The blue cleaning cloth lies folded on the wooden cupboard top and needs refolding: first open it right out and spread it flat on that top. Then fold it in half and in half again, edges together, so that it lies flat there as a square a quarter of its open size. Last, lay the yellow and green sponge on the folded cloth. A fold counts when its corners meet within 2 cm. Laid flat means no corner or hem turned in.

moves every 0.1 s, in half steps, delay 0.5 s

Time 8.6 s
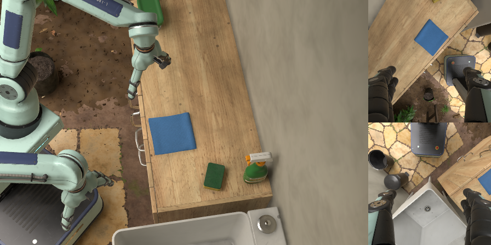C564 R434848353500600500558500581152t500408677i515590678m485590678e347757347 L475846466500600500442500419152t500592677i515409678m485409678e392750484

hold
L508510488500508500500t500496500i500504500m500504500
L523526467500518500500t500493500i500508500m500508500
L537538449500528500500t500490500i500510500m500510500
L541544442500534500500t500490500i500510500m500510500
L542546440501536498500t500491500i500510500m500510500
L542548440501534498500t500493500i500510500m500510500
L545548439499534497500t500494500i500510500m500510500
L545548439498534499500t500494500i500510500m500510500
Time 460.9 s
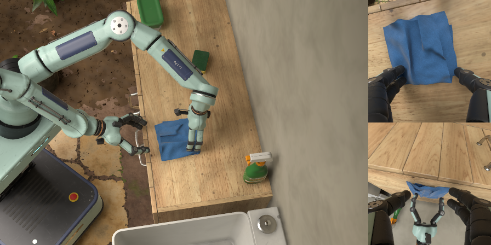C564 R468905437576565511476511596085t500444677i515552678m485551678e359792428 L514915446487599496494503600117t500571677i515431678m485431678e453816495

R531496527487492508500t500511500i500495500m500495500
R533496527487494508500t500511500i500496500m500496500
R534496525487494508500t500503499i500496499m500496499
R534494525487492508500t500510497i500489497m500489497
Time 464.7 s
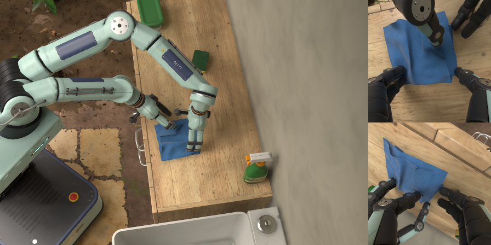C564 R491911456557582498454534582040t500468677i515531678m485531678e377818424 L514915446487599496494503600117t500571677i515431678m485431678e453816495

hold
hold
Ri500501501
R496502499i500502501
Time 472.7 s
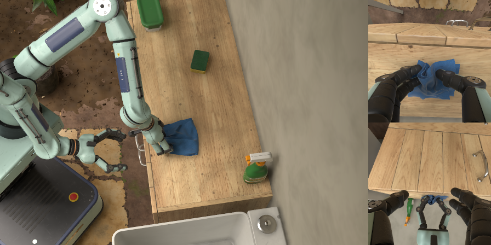C564 R447914423584553514483500599099t500438677i515560678m485560678e358796433 L488915436532595506473503596034t500528674i515472676m485471676e443797500

Lt500503500i500495500
Lt500498500i500501500m500503500
Lt500489499i500509499m500508499
Rt500502500i500498500m500498500 L500498500t500487499i500511500m500509499
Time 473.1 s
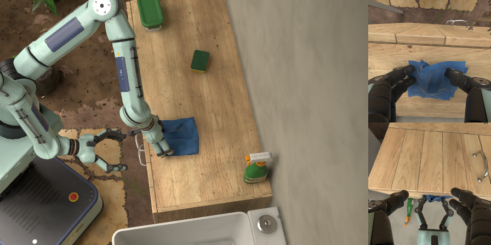C564 R447914423584553514483500599099t500438677i515560678m485560678e358796433 L488915436532595506473503596074t500550677i515452678m485453678e442797500

Rt500506500i500495500m500495500 L500486500t500493499i500506499m500503499
Rt500509500i500491500m500491500 L501474498t500504500i500498500m500494500
Rt500510500i500489500m500489500 L498466499t500510501i500493501m500490501
Rt500507500i500489500m500489500 L499468502500498500500t500498501i500502501m500502501
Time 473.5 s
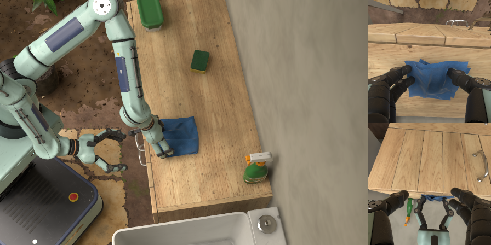C564 R447914423584553514483500599099t500438677i515560678m485560678e358797433 L488915436532595506473503596074t500549677i515450678m485455678e442797500

Rt500506500i500489500m500489500 L499472510499496504500t500490500i500508500m500510500
R503498499498498499500t500507500i500489500m500489500 L498478518497492510500t500488500i500512500m500512500
R514492496492486500500t500509500i500489500m500489500 L498484527498490512500t500489500i500512500m500511500e486494519
R525486493487474500500t500511500i500489500m500489500 L499492531500488515500t500495500i500505500m500505500
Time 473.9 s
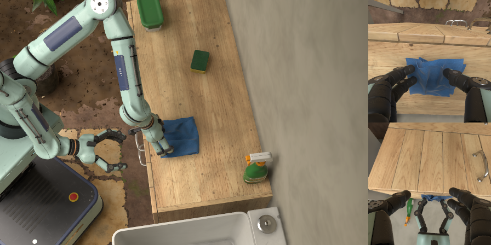C564 R447914423584553514483500599082t500447677i515552678m485552678e358797433 L488910436532595506473503596071t500547676i515453678m485454678e440793500

R532480491484468499500t500511500i500495500m500495500 L499498531500488515500t500496500i500505500m500505500
R532480493484466499500t500505500i500495500m500495500 L498500533498488514500t500497499i500503499
R530480493484466499500t500505500 L495500534498490512500t500492498i500506499m500506499
R530480493484466499500t500503499i500497499m500497499 L498500533498490512500t500499500i500501500m500501500
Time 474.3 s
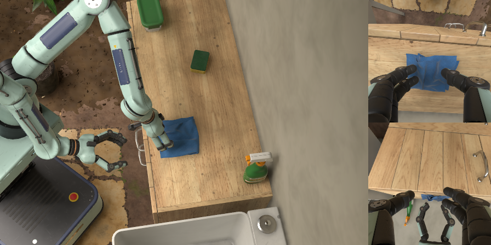C564 R448914423583553516480503598060t500456677i515539678m485538678e359796432 L487905440527596507468502595049t500536677i515464678m485465678e437790502

R532478491484468499500t500509498i500493499m500493499 L499500531500488515500t500502501m500499500
R530480493483468501500t500502500i500499500m500499500 L499498531500488515500i500499500
R532480493483466501500t500499501i500502501m500502501 L496500532498490514500
R531482495484466499500t500497501 L497500535498488512500
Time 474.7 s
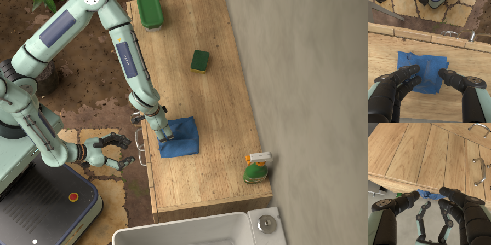C564 R454910421578555529457515589043t500465677i515531678m485531678e365793423 L486905447517598507460500592037t500530676i515469678m485470678e435790506

R532484498482468498500i500502500m500502500 L498502533500488515500
R530486503482468498500e514504481 L497506530500488515500e502518513
R532488506484466499500e516508484 L497516522499492510500
R531492510483466501500e517512485 L500524515
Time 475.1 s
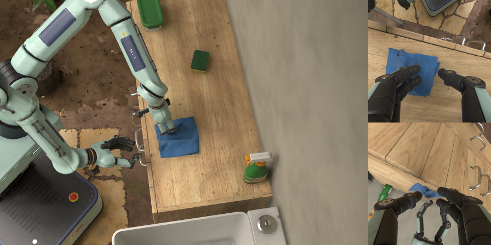C564 R461906420570559539437525574036t500470676i515529678m485529678e369789414 L486905454506600507453497588039t500531677i515469678m485470678e433791508

R530494512483468501500 L500530506
R531496516484468499500 L499532502
R531496520484468499500 L498530499
R531498520482468498500 L500526500
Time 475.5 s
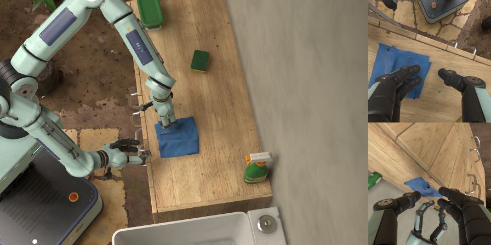C564 R467903421561564547422534553040t500468677i515531678m485530678e372790409 L485907460496600506447493584039t500532677i515469678m485470678e433794511

R530498518482468498500 L500514500
R529496520484466499500
R531498520484468499500 Li500499501
R531500520484468499500
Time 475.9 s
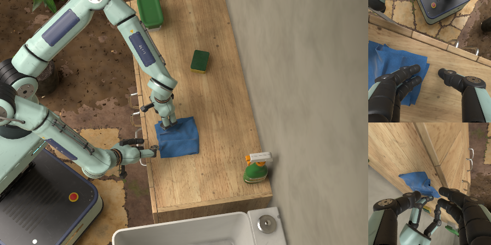C564 R474902424549570552413540528040t500468677i515531678m485531678e376794407 L485913461496600506447493584039t500532677i515469678m485470678e436798512

R528502519484468499500
R522510515484470499500 Lm500499501
R516522509490482499500
R510528507 Li500499501
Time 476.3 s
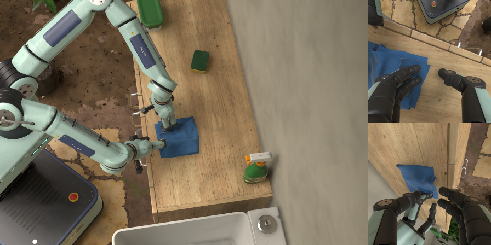C564 R480902428536577553409542501040t500468677i515531678m485531678e381801406 L485915460496600506447493584039t500532677i515470677m485470678e436798512

R505518504
hold
hold
R500500500
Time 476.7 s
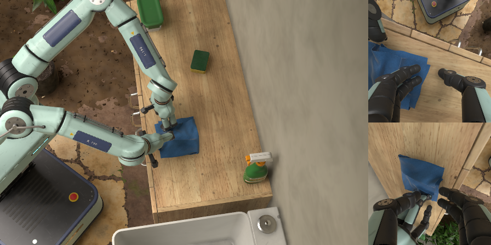C564 R484904432526583550411541478040t500468677i515531678m485531678e385811405 L485915460497600506447493584039t500532677i515470678m485470678e436798512

Lm500498501
R502504501
R504510501
R506516502 Lm500498500
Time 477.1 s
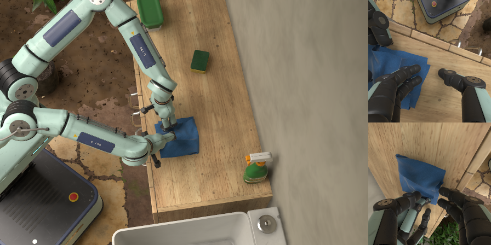C564 R485907432526582550412541478040t500468677i515531678m485531678e386813405 L485914461497600506447493584039t500532677i515470678m485470678e436798512

R504518499 Li500498501
R503518499
R502516501
R502512501
hold
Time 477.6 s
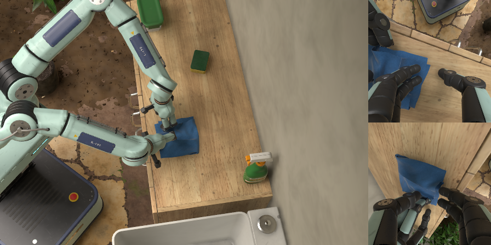C564 R486908432526582550412541478040t500468677i515531678m485531678e387815405 L485914461497600506447493584039t500532677i515470678m485470678e436798512

L500504500i500498500
hold
Ri500502501
hold
